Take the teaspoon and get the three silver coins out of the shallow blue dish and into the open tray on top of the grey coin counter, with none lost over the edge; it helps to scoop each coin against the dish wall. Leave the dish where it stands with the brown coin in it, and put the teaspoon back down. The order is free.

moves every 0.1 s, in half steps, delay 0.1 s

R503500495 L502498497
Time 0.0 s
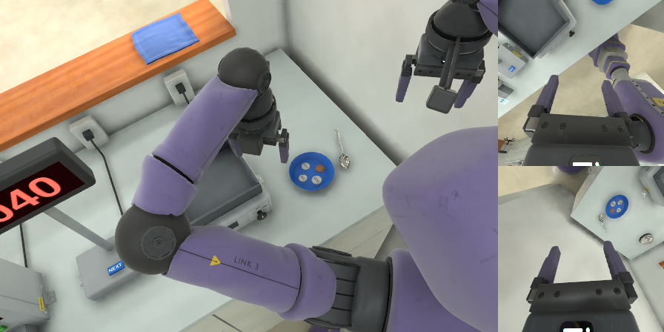C558 R550607336500600500404500527068e583586297 L486625329500600500596500473068e460588280

L501500498
L496504502501496498500
L486510510503492495500
L478520519506486492500e478536514
R501500496 L472530527507480490500e472550520
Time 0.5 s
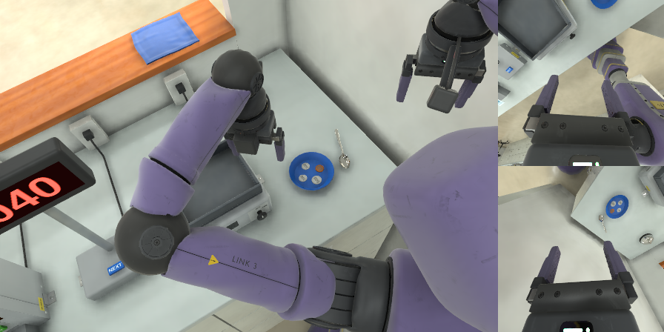C558 R550607336500600500404500527068e583586297 L484627331503600502597498477068e459590281

L469544535506478487500e473560523
L471558543504476486500e475570529
L476572546502472487500e480580537
L487586552501472488500e487590544
L502600554499474490500e496598553
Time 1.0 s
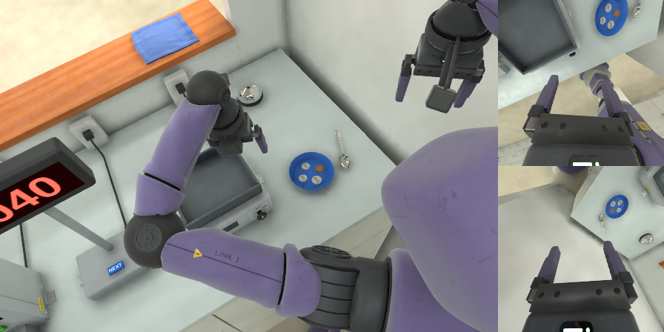C558 R550607336500600500404500527068e582586297 L476643343515599507599485501068e452608287

L523608556497478493500e512602561
L544608556495482497500e529594568
L565608554496486502500
L586598551498494506500
L601584546502498508500e571568567
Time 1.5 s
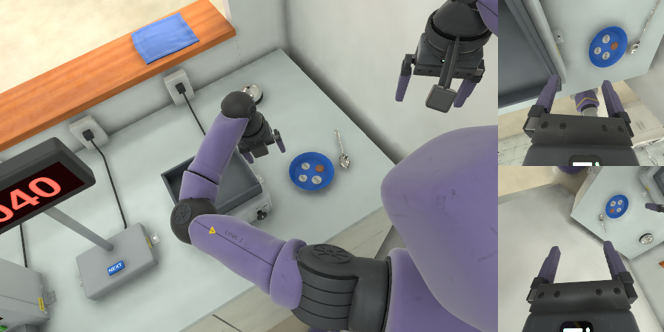C558 R550607336500600500404500527068e583586297 L487673360518598505597482518068e456633303

L609568542505502513500e580550564
L611550536510506514500e585540557
L609534528514508514500e583530549
L603520523516508516500e579518541
L591510518515508513500
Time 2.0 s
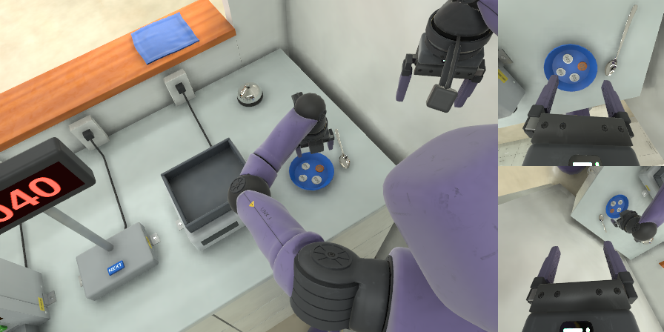C558 R550607336500600500404500527068e583585297 L516688371505599511599493513068e477647320

L576502513515508510500
L558498507514506507500
L538496504511504505500
L522496500
hold
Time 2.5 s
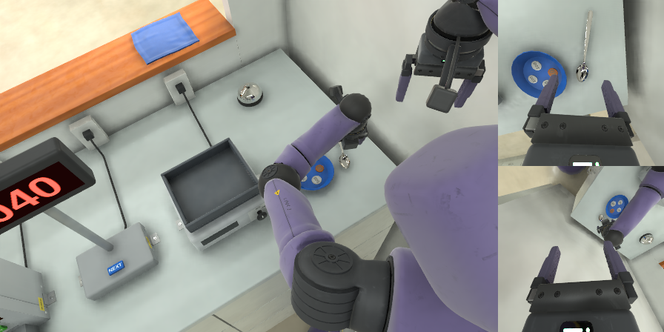C558 R550607336500600500404500527068e582586297 L532689375498598522600500507068e492649326

hold
hold
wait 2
L502498494
hold
L502496494
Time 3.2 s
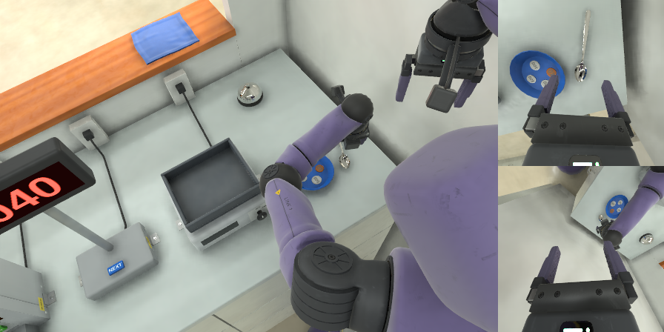C558 R550607336500600500404500527068e582586297 L532689375498598522600500507068e492649326

hold
hold
L501518506502502501495
L503538517
L503544521500500500500
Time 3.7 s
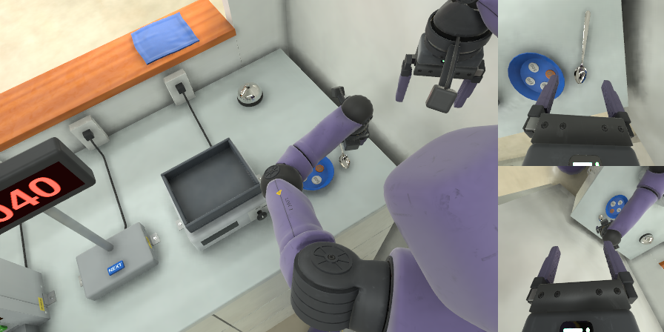C558 R550607336500600500404500527068e582586297 L533692376498597522600500506063e493650326

L502544518501498498495
L501544513
L500542507502500501495
L502532501
L501520498500500500495
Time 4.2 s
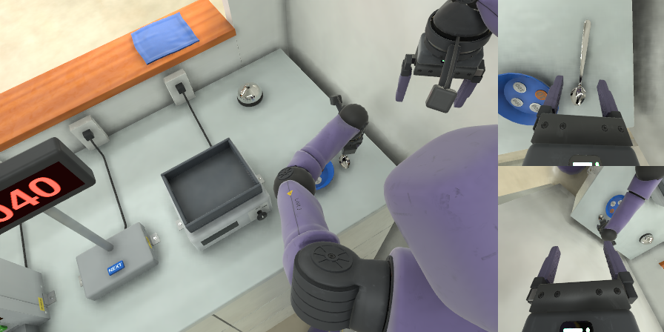C558 R550607336500600500404500527068e582586297 L533705381498597522600500507053e499653326

hold
L501500496503500499495
L501498496
L499498497500500500495
hold
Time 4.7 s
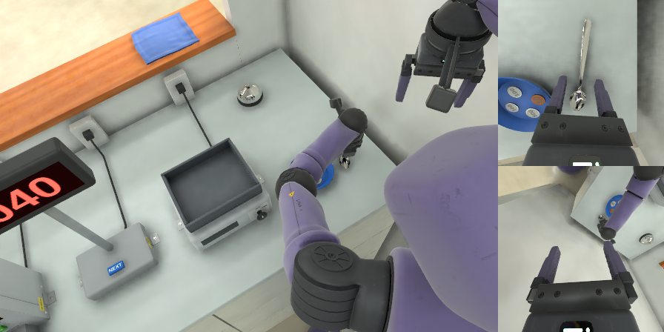C558 R550607336500600500404500527068e582586297 L533707381498597523600500507038e499654325

L501496496500500500495
hold
L501498496500500500495
hold
L501498496500500500495
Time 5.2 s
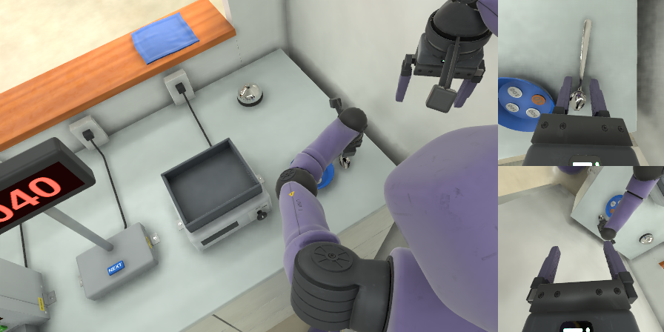C558 R550607336500600500404500527068e582586297 L533707381499597522600500507028e500654325

hold
L501496496502500501495
hold
L501498496500500500495
hold
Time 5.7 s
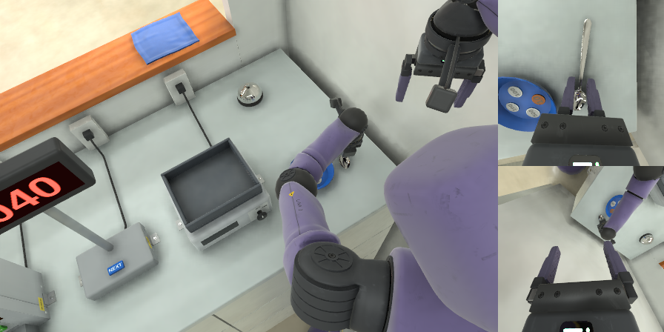C558 R550607336500600500404500527068e582586297 L533707381498597523600500507013e500654325

L501498496500500500496
hold
L501498496500500500497
hold
hold
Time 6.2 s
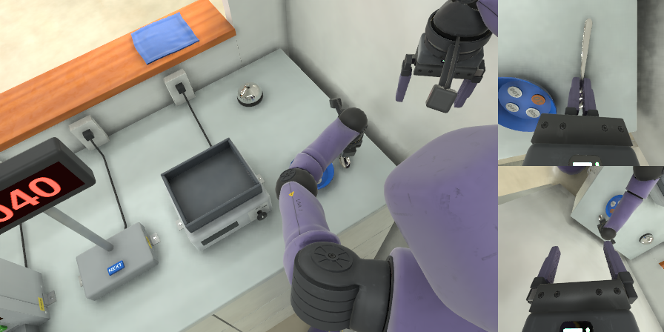C558 R550607336500600500404500527068e582586297 L533707381499597523600500507005e500654325

hold
L503490492500504500500
L504482486500512500500
L510480475500524500500
L513484463500536500500
L515490452500548500500e470496494
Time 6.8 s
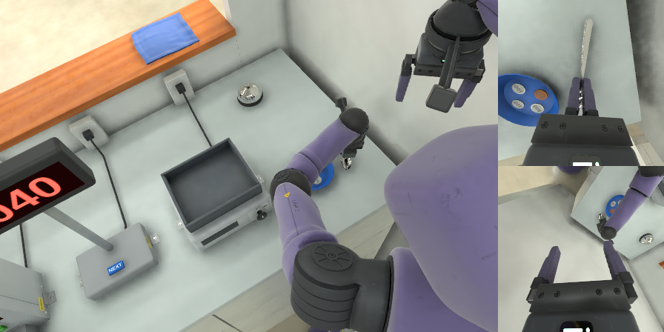C558 R550607336500600500404500527068e582586297 L534704377502597523600500493005e497654325

L514494447500558500500
L512496443499564502500
L509498441499566502500
L502500439498566499500
L498502438498566499500
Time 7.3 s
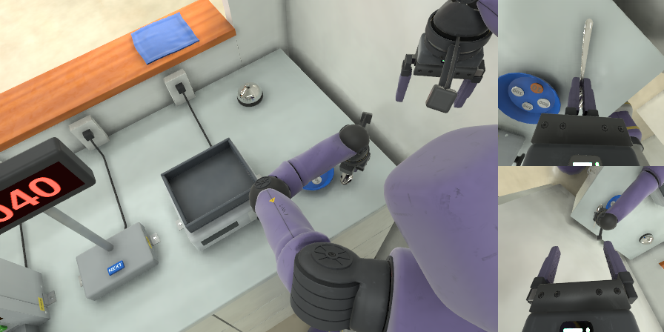C558 R550607336500600500404500527068e582586297 L537703363513597519580501440005e486653321

L492504440499564502500
L489508444499562502500
L488512453500552500500
L491514463498540499500
L495510475498526499500
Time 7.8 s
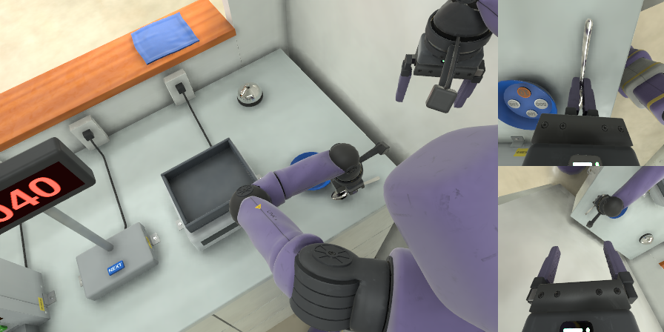C558 R550607336500600500404500527068e582586297 L535705349521597509536501407005e477652317

L497506486500512500515
hold
hold
hold
L501498498501500503500
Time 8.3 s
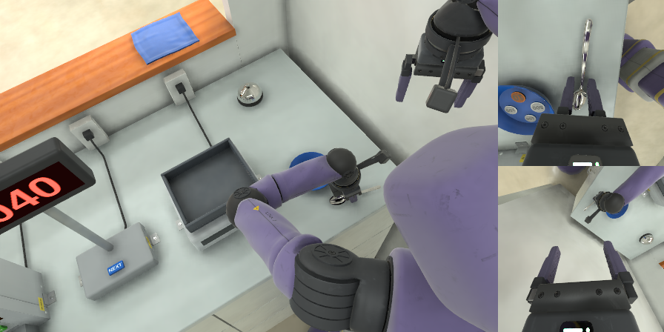C558 R550607336500600500404500527068e582586297 L534707347522597507528500404020e475652316

L499494497501500513500
L498490496502498526500
L497488498505494547500
L496488499507492565500
L496490499508492578500
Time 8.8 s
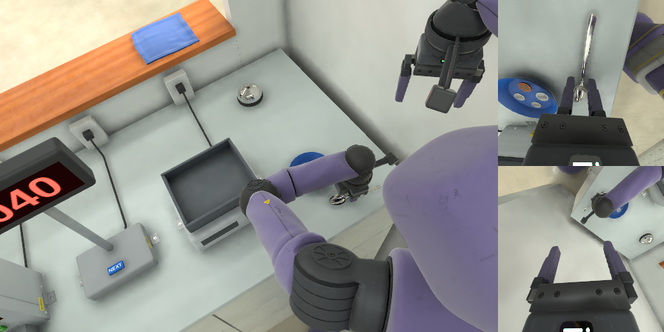C558 R550607336500600500404500527068e582586297 L533705347495599509529510405020e482653320

L497492498507490582500e622486537
L499492497510490579500e626474527
L501494498510492572500e620478508
L502494497506494552500
L502494497505498532500e562494491
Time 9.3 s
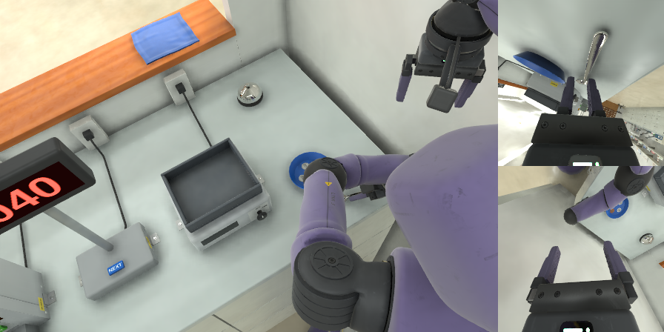C558 R550607336500600500404500527068e582586297 L533704347430571511521535408020e513650328

L499498497503500514500
hold
L501498496500500500500
hold
hold
L501500496
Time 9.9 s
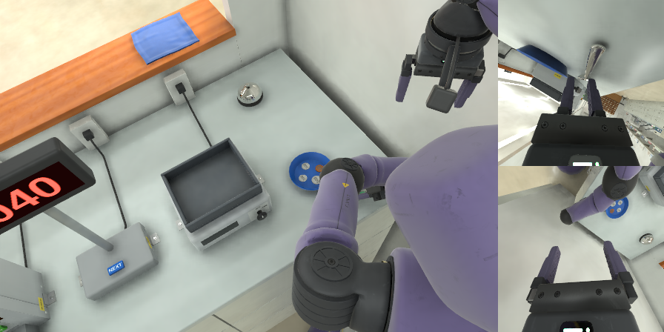C558 R550607336500600500404500527068e582586297 L533703347423563511518538409020e521649326

L501502496
Le512492501
L499502497
L501502498
L499502497e510496499
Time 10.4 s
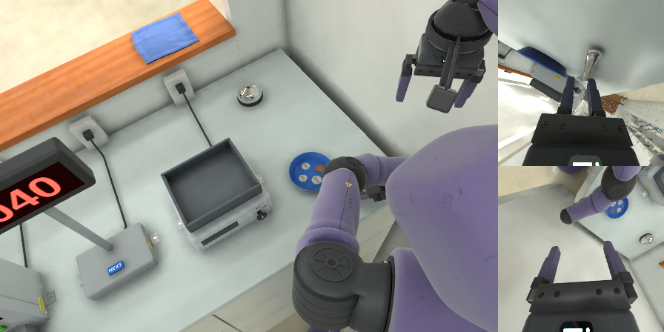C558 R550607336500600500404500527068e582586297 L533704347423563511518538409020e522648327

L499502497e512492501
L501502496e510494499
L501500496e506496499
L501502496e508498498
L499504497e511498498
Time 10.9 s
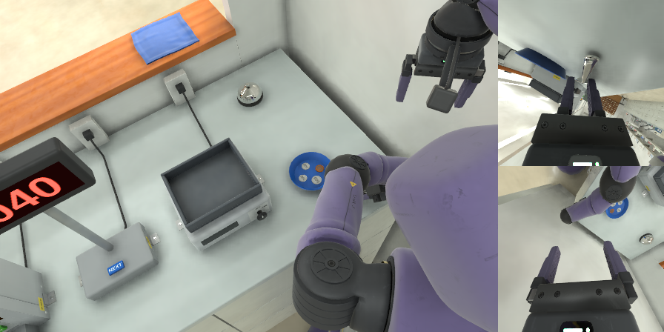C558 R550607336500600500404500527068e582586297 L533705347423563511518538409019e523647327

L499498497e501504498
hold
hold
hold
hold
hold
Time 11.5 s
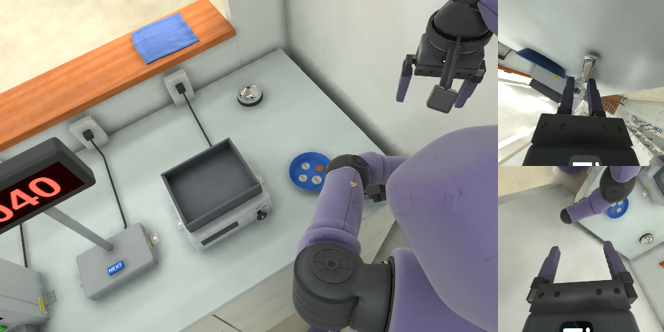C558 R550607336500600500404500527068e582586297 L533705347423563511518538409020e523647327

L499498497500500500480
hold
hold
hold
L499496497
L499490497
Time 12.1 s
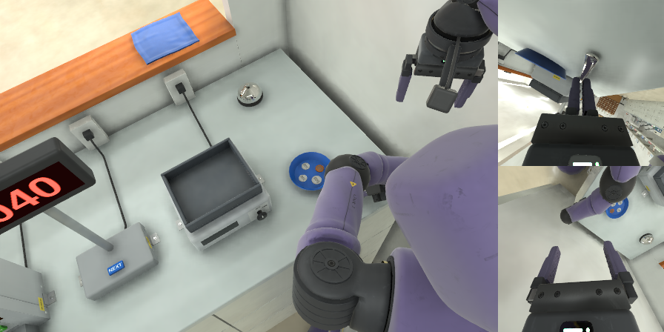C558 R550607336500600500404500527068e582586297 L533705347423563511518537409004e523647327

L501476496e502478508
L501456496e500458514
L499450497e498456513
L499470497e501474506
L499490497
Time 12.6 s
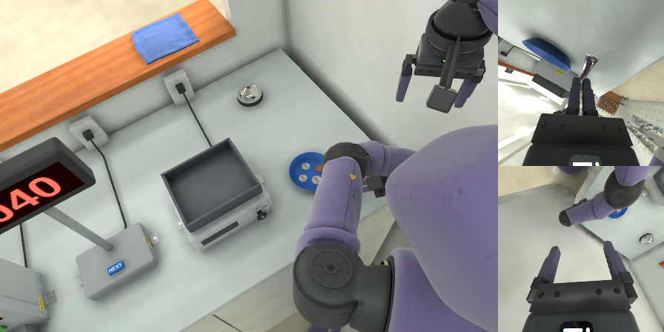C558 R550607336500600500404500527068e582586297 L533697347424564512518538409004e522639330

hold
hold
L502496504503516499500e506486502
L505496511504534498500
L507496519505552496500e496474507
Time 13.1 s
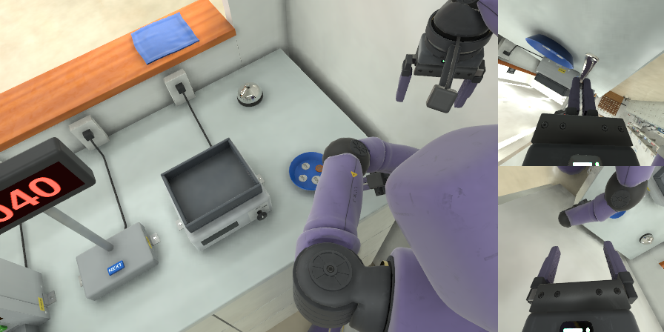C558 R550607336500600500404500527068e582586297 L533696347424563516513538409004e523637330

L508500527507566497500e483478508
L512504529508576496500
L513506531508578496500
L516514530508574496500e459500506
L515520527506570494500e445520504
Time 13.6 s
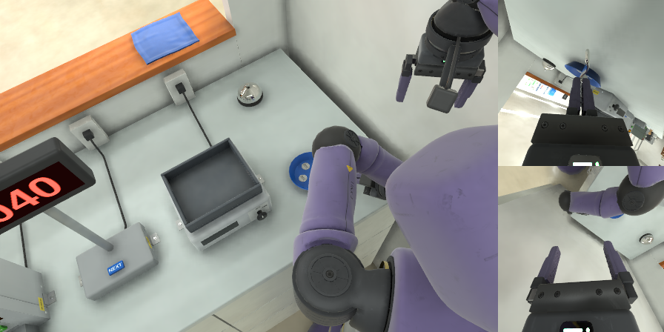C558 R550607336500600500404500527068e582586297 L536697355452563561458544421001e517631332

L513524521505558496500e445528499
L510526514504544498500e455532496
L507520507504526498500e470528494
L503512502503512499515e486518496
L501506498500504500510
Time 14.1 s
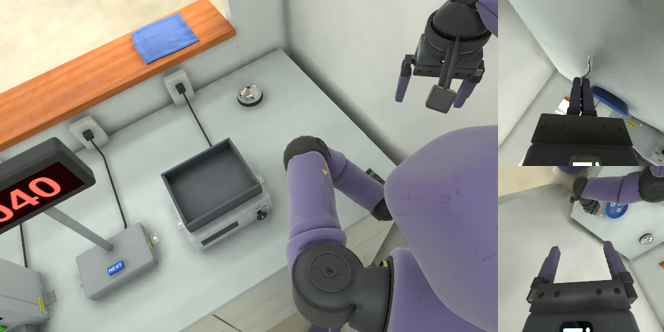C558 R550607336500600500404500527068e582586297 L539704361488561578428549451001e505637332

L499502497500500500500
hold
L501498498499498502507
L502498497494496516500e508510498
L502496497488492533500
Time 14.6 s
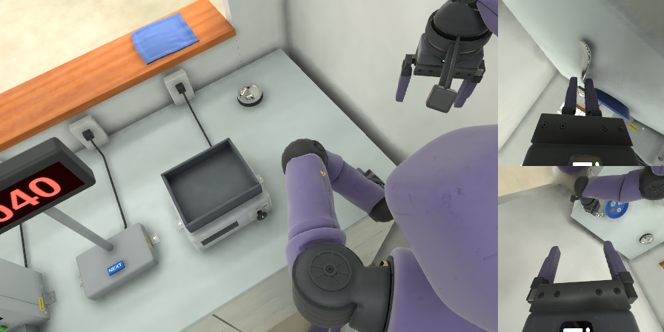C558 R550607336500600500404500527068e582586297 L539705361489561578427548452011e504638332

L502498497480486544500
L504500498478484550500
L504500498482488545500
L502500497485490533500
L501500496492494516500
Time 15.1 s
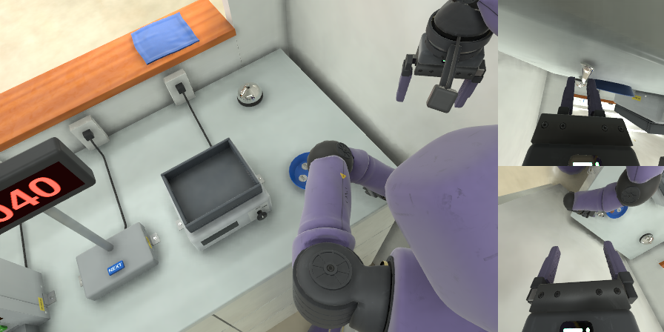C558 R550607336500600500404500527068e582586297 L540705362456563564421508439018e517640331

hold
hold
hold
hold
hold
L495498489502486501500
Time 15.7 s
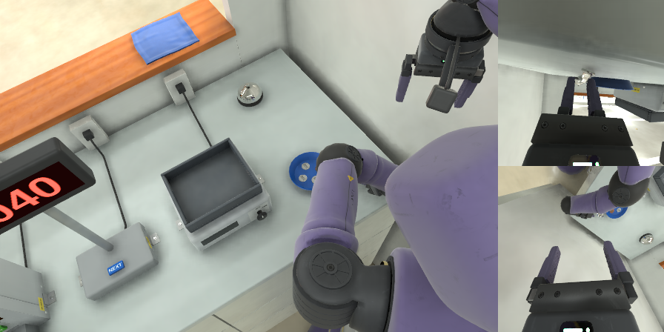C558 R550607336500600500404500527068e582586297 L540705361450562561423500436018e520641330

L491500484502476501500
L493502488500484500500
L497504493500494500500
L499502497
hold
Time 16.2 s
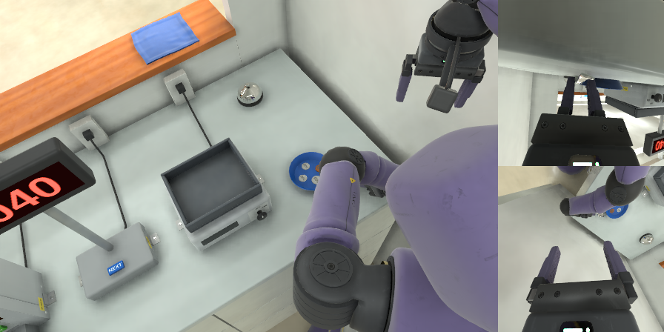C558 R550607336500600500404500527068e582586297 L538706360443561555431500428018e521643329

hold
L501498498500500500495
hold
L499498497500500500495
L499498497500500500496
hold
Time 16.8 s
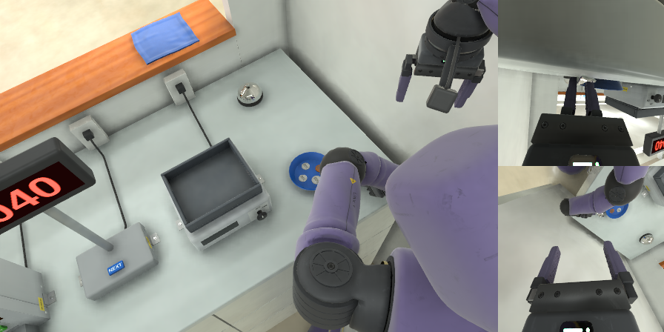C558 R550607336500600500404500527068e582586297 L538706360443561554431500428013e521643329

L501498496500500500497
hold
hold
L499498497500500500497
hold
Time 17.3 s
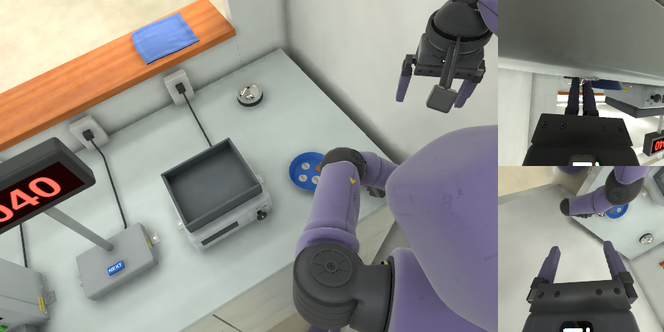C558 R550607336500600500404500527068e582586297 L538706360443562554431500427005e521643329

hold
L492470497489506491505
L483442493476512479500
L468444493467512473500
L460458495464512471500
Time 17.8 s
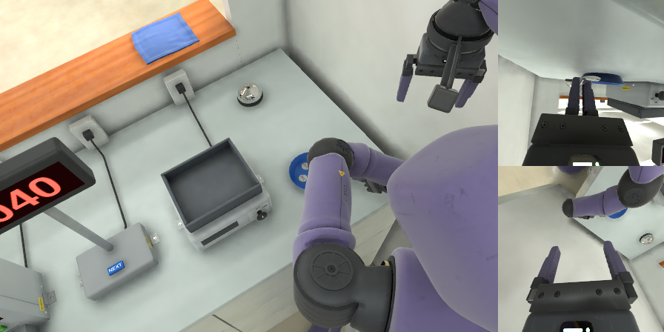C558 R551607336500600500404500527068e582586297 L537700359451571551428500431004e513636332

L455466496461514469500
L453472495461516469500
L452482496460514470500
L452492499459514472500
L450500503459514472500
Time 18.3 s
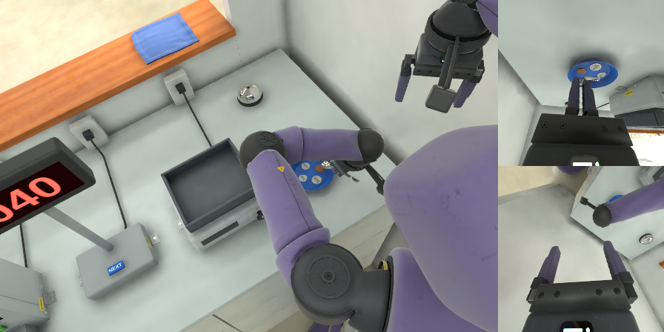C558 R550607336500600500404500527068e582586297 L524692358481595524419499442004e484626328

L452506504461512476500
L464506503472508484500
L480502501485506490500
L492498497493504496500
hold
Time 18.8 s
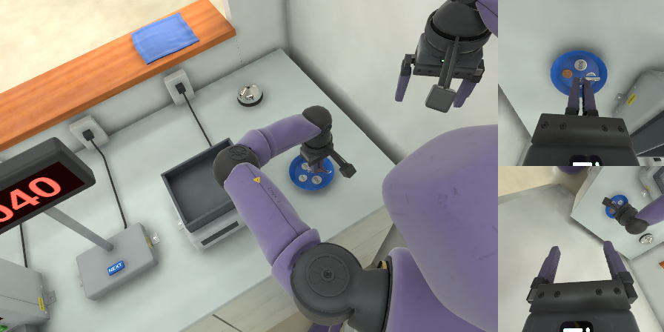C558 R550607336500600500404500527068e582586297 L513693360503600495413500450004e475628323

L501498496500500500500
hold
hold
L502506497503500502500
L503514495508500503500
L503514495509500504500
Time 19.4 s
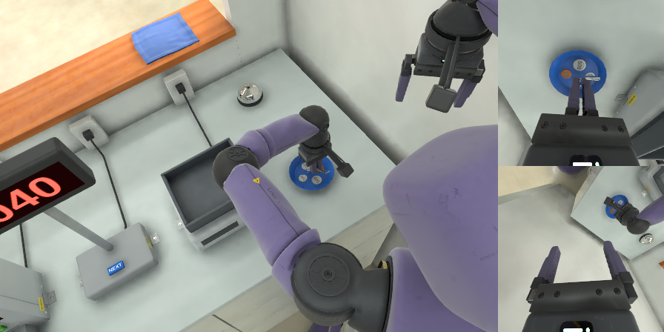C558 R550607336500600500404500527068e582586297 L513694360503600495413500451004e475628323

L501510496507500504500
L498504499503500502500
L495502504
L494502508
L493500510
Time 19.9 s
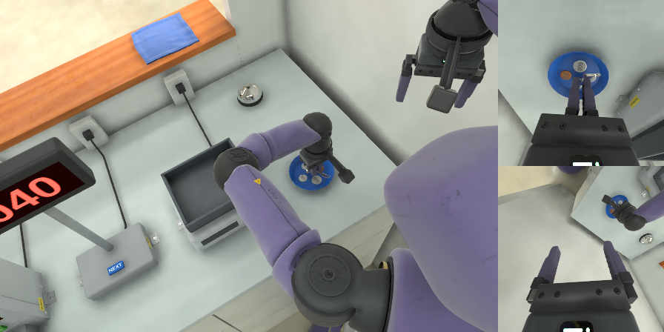C558 R550607336500600500404500527068e582586297 L512696360500600500413500451005e474629323

L494500508
L496498507
L498498503
hold
hold
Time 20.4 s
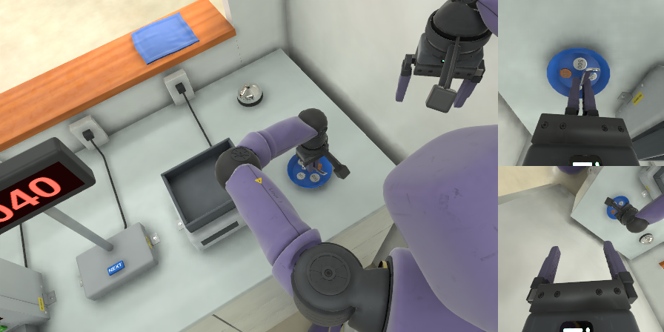C558 R550607336500600500404500527068e582586297 L511697363500600500413500451005e475629324

L503504495512500508500
L504508491523500513500e502496501
L504508491524500514500e503494502
L504510491526500515500
L504510493527500513500
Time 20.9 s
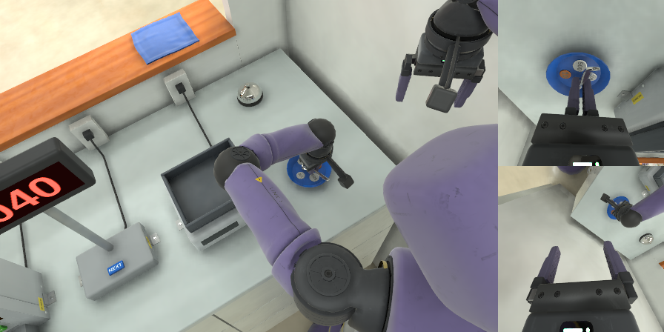C558 R550607336500600500404500527068e583585297 L511699362492599513413500451005e475628324

L503508492527500513500
L503508492528500516500
L502510494528500516500
L502510497526500515500
L502508497524500514500
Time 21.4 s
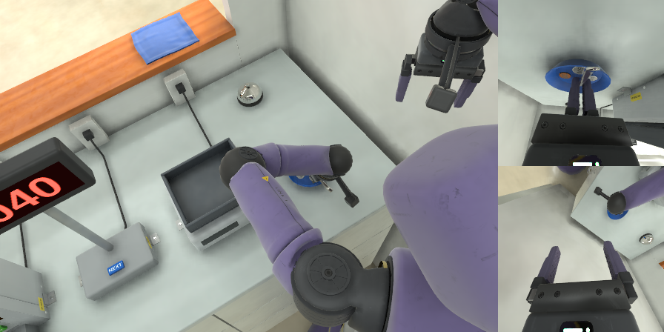C558 R550607336500600500404500527068e583585297 L512702361478590539413500451005e477631325

L502502497516500508500
hold
L499498497502500501500
hold
hold
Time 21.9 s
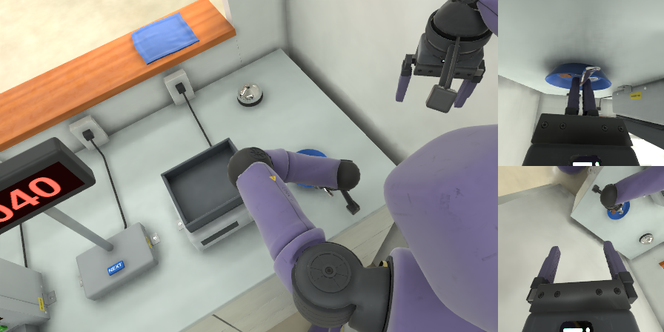C558 R550607336500600500404500527068e582585297 L512703361472583549413500450005e480633326

L504488501477494487490
L507476504457486474500
L504472508452484468500
L502474508450484467500
L498478511451484465500
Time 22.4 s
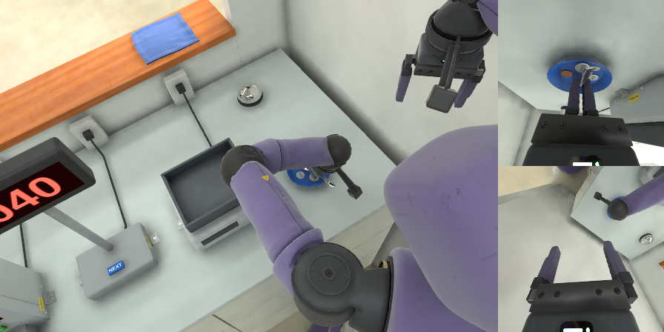C558 R550607336500600500404500527068e582585297 L512699362484596524417500443005e477629325

L496482514454484462500
L494484516455486463500
L496482514459488465500
L499486509470490473500
L501490503482494483500
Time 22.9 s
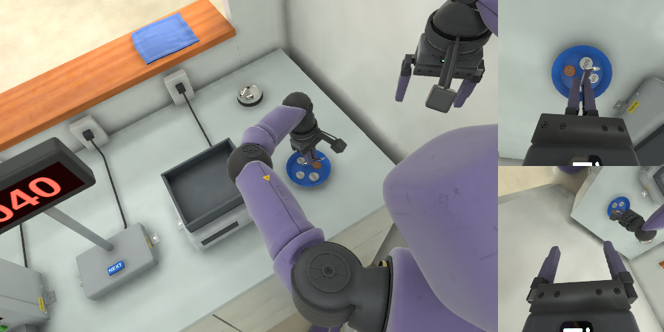C558 R550607336500600500404500527068e583585297 L511694367519596480427500432005e481632327

hold
hold
hold
hold
L501502496
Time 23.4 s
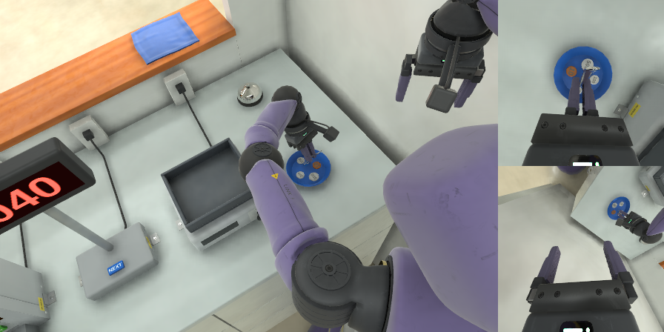C558 R550607336500600500404500527068e583585297 L511694368527592473428500430005e485634328

L499504494498500499500
L496502492
L493502493
L498504499
L507502504
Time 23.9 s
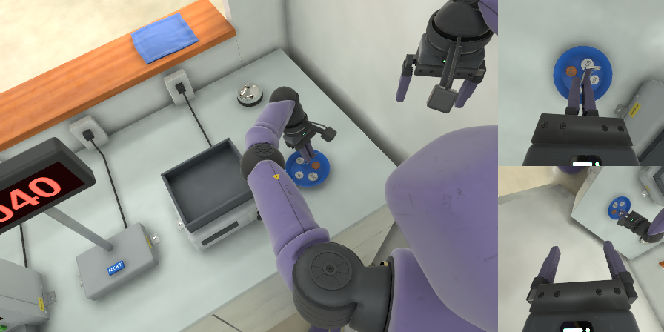C558 R550607336500600500404500527068e582585297 L510694369528592472428501430005e485634328

L501502498
L495502489
L497502493
L504502501
L502502497
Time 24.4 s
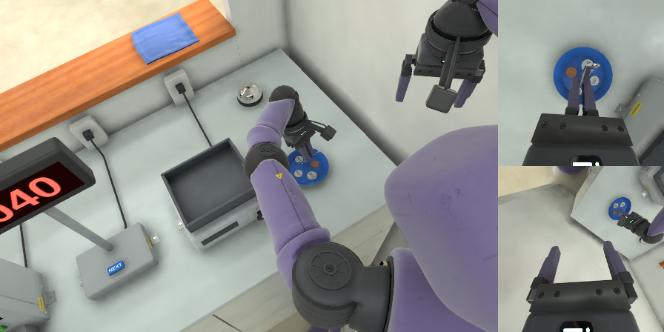C558 R550607336500600500404500527068e582586297 L510694370528592472428500430005e487635329

L495502487
L497502493
L506500502
L506500499
L501500491
